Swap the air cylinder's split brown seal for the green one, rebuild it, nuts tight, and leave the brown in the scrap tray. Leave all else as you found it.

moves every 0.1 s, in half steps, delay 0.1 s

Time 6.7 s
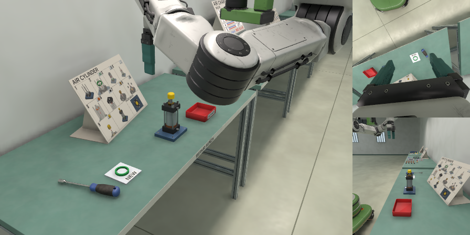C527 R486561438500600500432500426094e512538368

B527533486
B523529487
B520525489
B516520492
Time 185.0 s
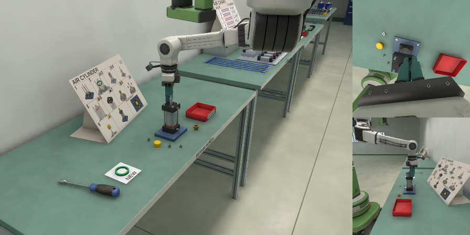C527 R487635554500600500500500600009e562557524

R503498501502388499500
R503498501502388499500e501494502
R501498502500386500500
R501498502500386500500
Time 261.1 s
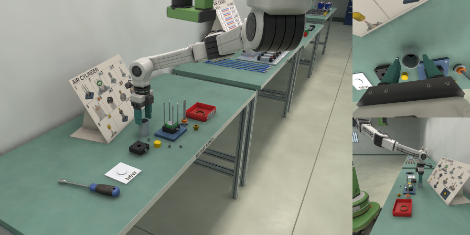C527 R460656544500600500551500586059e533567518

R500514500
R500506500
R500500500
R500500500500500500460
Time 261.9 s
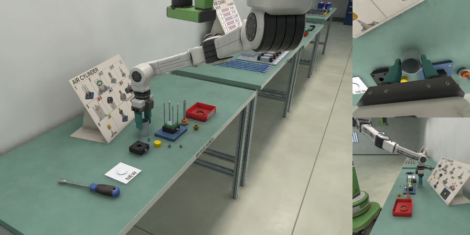C527 R460660544500600500551500586047e531569517

R500500500500500500490
R500500500500500500490
R500500500500500500490
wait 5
R500482500
R500460500
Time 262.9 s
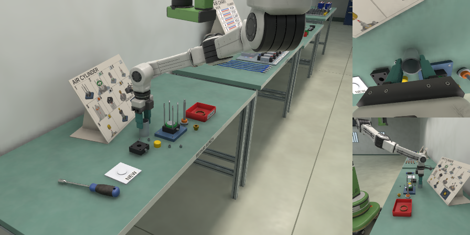C527 R460660544500600500551500586045e531569517

R503428501
R505408502
R514398501
R526400502
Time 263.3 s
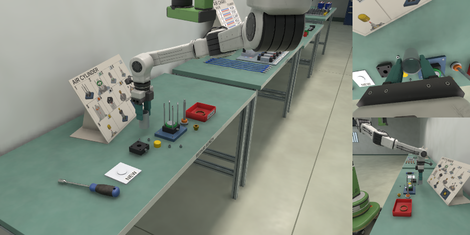C527 R460647544500600501551500586045e536562521

R545406503
R559416505
R574432508
R584446509e584478505
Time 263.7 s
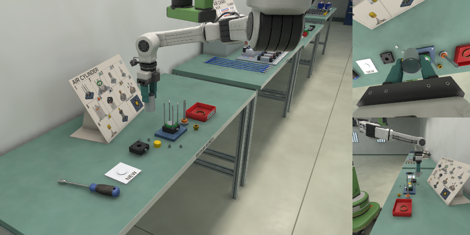C527 R469628545500600501551500586045e547551525

R586462508e588484499
R580478509
R556492507
R530504502
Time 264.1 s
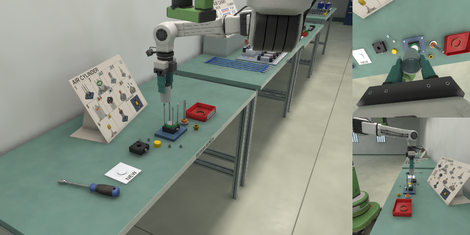C527 R486619547500600500551500586045e565547526

R512506501500498500500
hold
hold
hold
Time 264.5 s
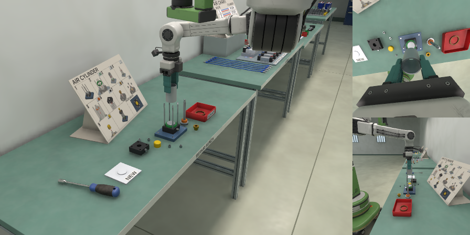C527 R490620547500600500550500587045e568547525

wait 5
R500516500
R499534498
R499556498
R498570501
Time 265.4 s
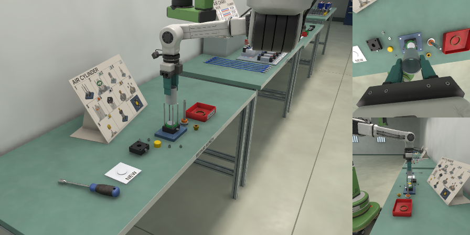C527 R490623547500600500550500587045e568549525

R500580500
R500576500
R502564499
R500548500
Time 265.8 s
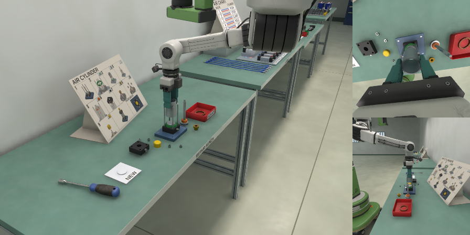C527 R489639547500600500550500587045e565557523

R500534500
R500522500
hold
hold
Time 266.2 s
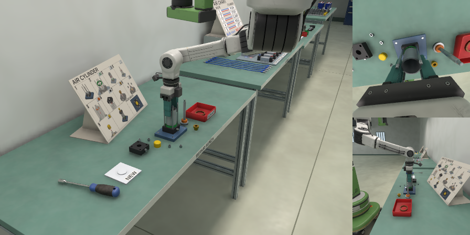C527 R490647547500600500550500587045e564562522

hold
R500500500500500500511
hold
hold
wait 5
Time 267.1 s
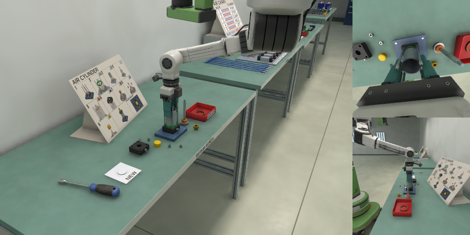C527 R490647547500600500550500587053e564562522

hold
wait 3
R500480500
R500456500
R500424500
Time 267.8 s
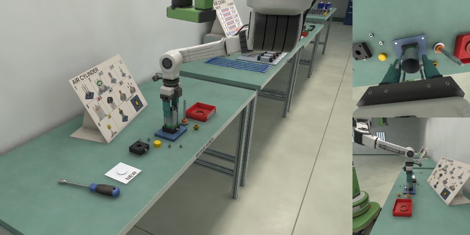C527 R489646547500600500550500587056e564561522

R503406501
R511406512500502500500e520456508
R521424527500504500470
R535468549497506499500
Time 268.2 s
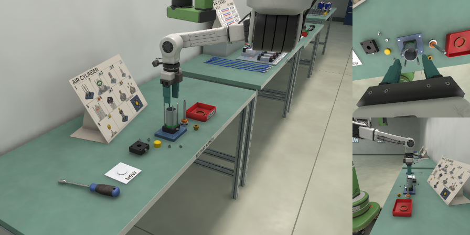C527 R490629548500600501550500586056e567552524

R547508568499508498500
R552534572500510500500
R549538567501508502500
R539530552500506500500
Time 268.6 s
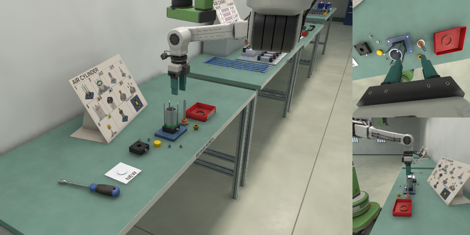C527 R499628561500600500555500583045e571551524

R522520533502504499500
R510510515
hold
hold
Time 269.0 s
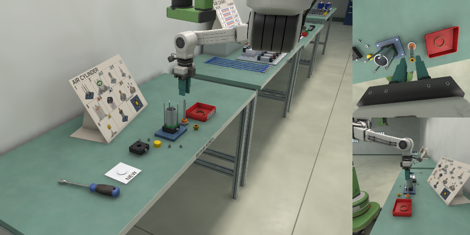C527 R504633568500600500557500582026e571554523

hold
R500498500
hold
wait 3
R500518500
